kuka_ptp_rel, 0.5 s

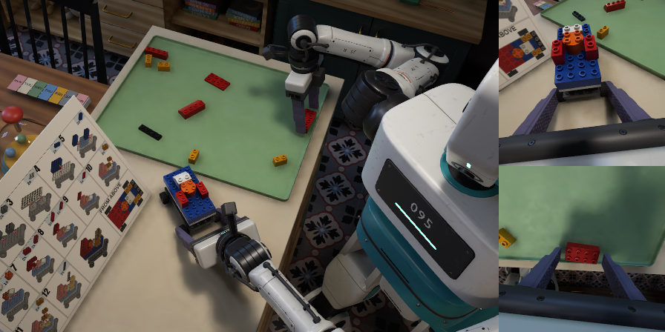R joints -66 14 82 135 -103 115 26, -9 -466 33, -11 16 -98, -83 -55 1, 80. L joints 75 -12 -102 72 85 -27 -8, 372 -330 20, -1 -76 -64, -100 1 0, 89. Torso joints 354. Base. Camera 658 230 1110, -34 -48 -81, -85 52 5

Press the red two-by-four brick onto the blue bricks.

R: PTP_REL {A1 0.29, A2 -0.29, A3 -1.54, A4 -0.47, A5 -1.47, A6 -0.96, A7 -0.53}
R: GRIP(40.5)
L: PTP_REL {A1 -0.02, A2 -0.05, A3 0.01, A4 -0.09, A5 0.05, A6 -0.02, A7 -0.07}
L: GRIP(79.7)
